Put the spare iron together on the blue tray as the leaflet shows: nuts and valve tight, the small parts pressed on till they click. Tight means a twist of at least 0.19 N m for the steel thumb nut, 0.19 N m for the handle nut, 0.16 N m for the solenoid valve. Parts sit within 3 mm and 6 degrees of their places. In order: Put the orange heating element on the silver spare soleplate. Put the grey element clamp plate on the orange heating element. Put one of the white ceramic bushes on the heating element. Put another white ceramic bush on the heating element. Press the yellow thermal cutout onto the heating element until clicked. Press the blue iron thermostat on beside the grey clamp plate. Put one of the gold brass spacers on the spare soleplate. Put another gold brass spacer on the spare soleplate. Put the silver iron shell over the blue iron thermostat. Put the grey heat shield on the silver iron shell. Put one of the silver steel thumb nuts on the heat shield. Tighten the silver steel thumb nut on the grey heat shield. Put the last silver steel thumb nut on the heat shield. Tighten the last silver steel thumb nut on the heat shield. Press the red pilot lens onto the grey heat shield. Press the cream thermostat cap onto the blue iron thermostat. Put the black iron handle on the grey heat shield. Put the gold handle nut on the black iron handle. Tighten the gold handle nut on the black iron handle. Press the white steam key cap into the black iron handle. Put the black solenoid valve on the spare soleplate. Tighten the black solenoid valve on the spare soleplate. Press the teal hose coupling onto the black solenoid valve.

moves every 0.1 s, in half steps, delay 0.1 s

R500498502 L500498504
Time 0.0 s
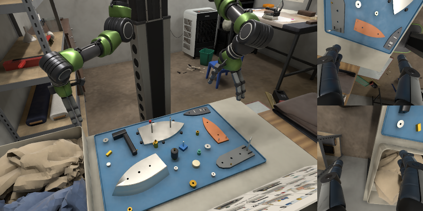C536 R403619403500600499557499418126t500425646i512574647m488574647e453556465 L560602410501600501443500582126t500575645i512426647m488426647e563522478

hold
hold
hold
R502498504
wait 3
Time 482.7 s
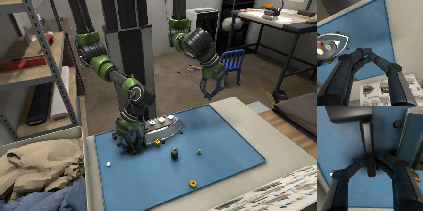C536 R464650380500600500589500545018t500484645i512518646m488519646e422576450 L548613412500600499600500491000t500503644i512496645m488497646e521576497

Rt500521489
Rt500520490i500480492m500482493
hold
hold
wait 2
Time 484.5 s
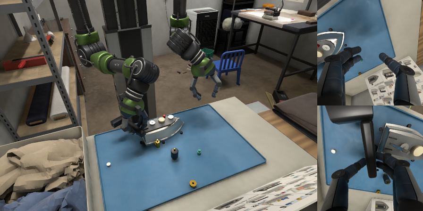C536 R476624382501600506567495574016t500485644i512518646m488518646e426576448 L541607407524595479592471473042t500531646i512471647m488471647e525575508

R633432522514430495500t500519491i500479491 L452466473463542448500m500499500
R630432524514430495500 L452464477462542450500
R628432526513430495500 L452462477464542451500
R628432524513430493500 L452460477464542451500
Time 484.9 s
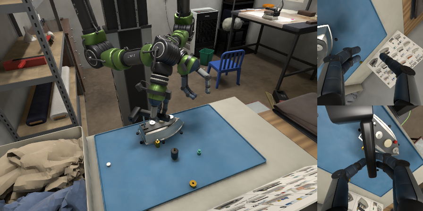C536 R499612386498599515530486595016t500485644i512518646m488518646e438574441 L532600401542576451569438463044t500531646i512470646m488470647e532573514

R629434522513432493500 L452462473463542448500
R627434520515432493500 L450464473463542448500
R621438519514432495500 L450466473462540450500
R616442523513438493500t500522490i500482493 L448466471466540459500
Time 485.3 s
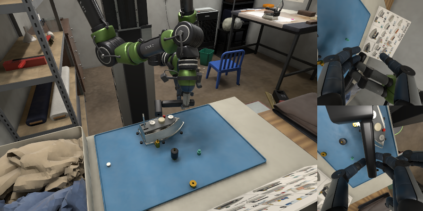C536 R522599389492597522482476596016t500483644i512516646m488516645e453568434 L525592397548545425533411468048t500535646i512470646m488469647e537572517

R608452524509450495500 L444468471473536463500t500496499
R498498504500500504500 L499500506504496500500t500495498i500498500m500498499
R506500505 Lt500496498
Li500498500
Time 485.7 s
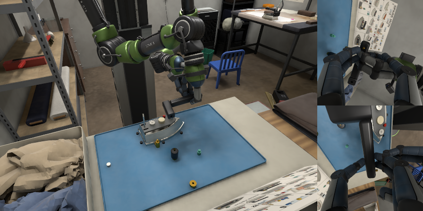C536 R522598388500597525471476593016t500483644i512516646m488516645e449569434 L523590395542534416524406474049t500534646i512469646m488467647e537571519

L519510514513482509500t500497499
L521510514m500501500
L517508514
R500498502 L509504509
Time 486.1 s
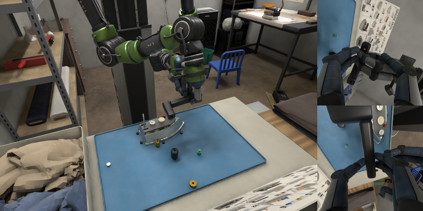C536 R523598389497597525472475593016t500483644i512516646m488516645e451568434 L526591396546540421531409471049t500534645i512468646m488467646e537572519

R494496499 L509500509
R492496495 L509498515
R497498490 L504494520
R501496484 L497490530t500499500
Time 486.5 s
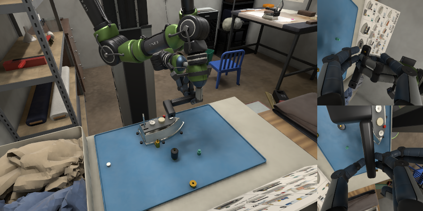C536 R523598388494597524475475593016t500483644i512516646m488516645e453568433 L527591398547541422529409471047t500532645i512468646m488467646e538571521

R510494483 L489484535500500500500t500501500
R518492484500498502500 L480482538500502498500t500502500
R529490487500494504500 L473480536t500502501
R539488494499492506500 L469484527499502494500
